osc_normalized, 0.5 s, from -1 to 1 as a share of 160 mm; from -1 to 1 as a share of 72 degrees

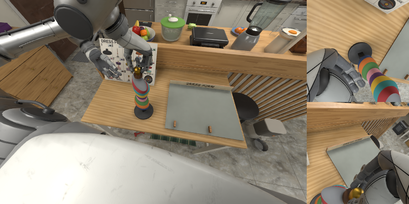R 411 188 375, -9 16 -98, 57 -80 -19, 20, tips 15 33 136, 25 67 136, 6 71 137, -11 44 71. L 431 314 300, -35 -93 -10, -7 -8 99, 27, tips 14 -24 135, 25 -68 137, 7 -66 137, -11 -43 72. Base. Camera 119 26 656, 49 16 -86, 31 -95 0

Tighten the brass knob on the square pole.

[-0.002, 0.001, 0.000, 0.000, 0.000, 0.000, 0.12, -0.039, -0.221, 0.020, -0.005, 0.095, 0.006, 0.001, 0.117, 0.017, 0.000, 0.000, 0.000, 0.000, 0.000, 0.000, 0.000, 0.000, 0.000, 0.48, 0.000, 0.000, 0.000, 0.000, 0.000, 0.000, 0.000, 0.000, 0.000, 0.000, 0.000, 0.000, 0.000, 0.000, 0.000]
